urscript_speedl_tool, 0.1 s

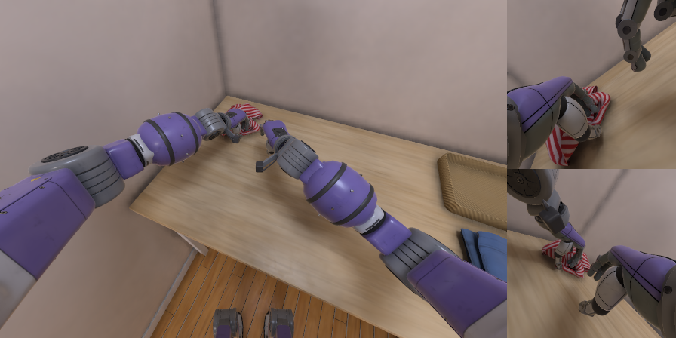R 45 438 425, -9 89 44, -18 -45 87, 50, tips 15 15 124, 24 80 125, 6 80 125, -10 40 66. L -43 487 532, 14 95 29, -41 32 -85, 24, tips 15 -27 124, 24 -66 125, 6 -66 125, -10 -40 66. Base. Head 0 54. Camera 1315, 0 81 58, 100 0 0

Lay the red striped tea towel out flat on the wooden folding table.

speedl(in_tool([0.000, 0.000, 0.000, 0.00, 0.00, 0.00]), a=5) # right
rq_move(121) # right
set_thumb([0.000, 0.000, 0.000]) # right
set_index([0.000, 0.000, 0.000]) # right
set_middle([0.000, 0.000, 0.000]) # right
set_ring([0.000, 0.000, 0.000]) # right
speedl(in_tool([0.015, -0.002, -0.005, 0.00, -0.10, -0.37]), a=5) # left
rq_move(192) # left
set_thumb([0.000, 0.000, 0.000]) # left
set_index([0.000, 0.000, 0.000]) # left
set_middle([0.000, 0.000, 0.000]) # left
set_ring([0.000, 0.000, 0.000]) # left
set_base([0.000, 0.000, 0.00])
set_head([0.00, 0.00])
